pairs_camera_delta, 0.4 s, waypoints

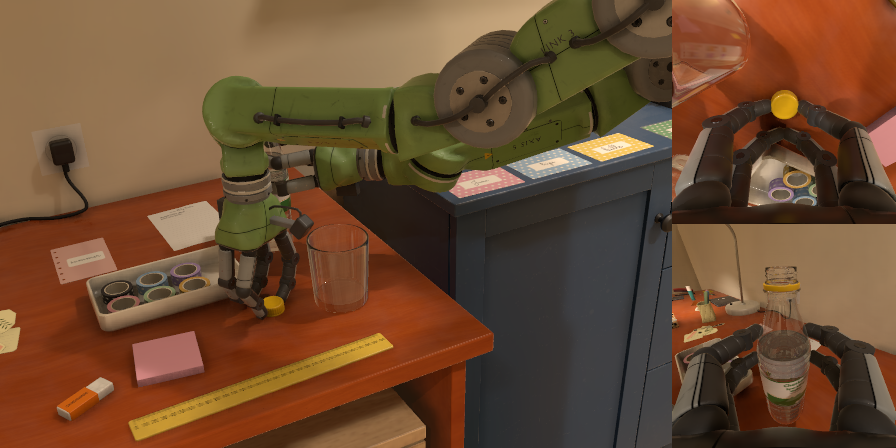R -100 -90 1116, -93 0 37, 34 -44 83, 43, tips 18 -30 146, 18 29 146, -18 36 146, -18 -37 146. L -99 97 1012, 6 90 44, -56 40 -73, 24, tips 18 20 146, 18 -20 145, -18 -5 145, -18 5 145. Camera 546, -6 -89 -44

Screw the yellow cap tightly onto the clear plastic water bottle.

R: position x=+0 y=+0 z=+0 grip=-19 thumb thumb_x=+0 thumb_y=+32 thumb_z=-14 index index_x=+0 index_y=-45 index_z=-22 middle middle_x=+0 middle_y=-47 middle_z=-19 ring ring_x=+0 ring_y=+46 ring_z=-19 | L: position x=+0 y=+0 z=+0 grip=-15 thumb thumb_x=+0 thumb_y=-31 thumb_z=-16 index index_x=+0 index_y=+41 index_z=-24 middle middle_x=+0 middle_y=+38 middle_z=-29 ring ring_x=+0 ring_y=-38 ring_z=-30
